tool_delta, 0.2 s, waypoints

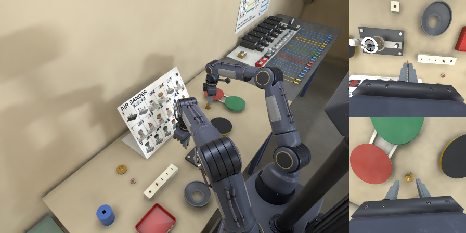R 198 907 1016, 0 100 0, 2 0 -100, 46. L 41 806 613, 0 100 0, -64 0 -77, 2. Base. Camera 969, -1 72 70, 100 1 0

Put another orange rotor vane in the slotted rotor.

R500500500 L509448483500500500498 B500500500
